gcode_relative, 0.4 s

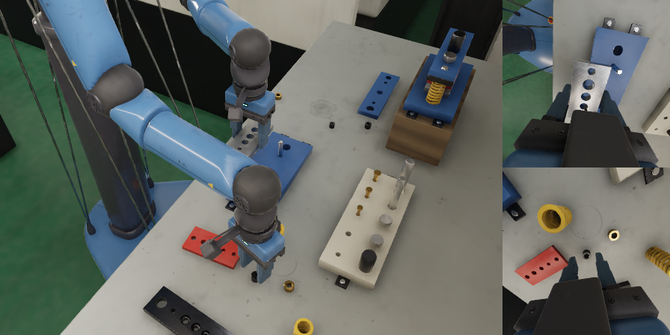R 501 -329 43, 0 0 -100, 92 -38 0, 36. L 370 -61 100, 0 0 -100, 100 -9 0, 56. Base. Camera 672 -741 789, -28 63 -73, 91 41 0

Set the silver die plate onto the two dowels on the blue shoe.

T1 G91 G1 X0.3 Y0.1 Z-0.3
T2 G91 G1 X4.7 Y-0.3 Z-0.7 A0.0 B0.0 C0.0 S46.0
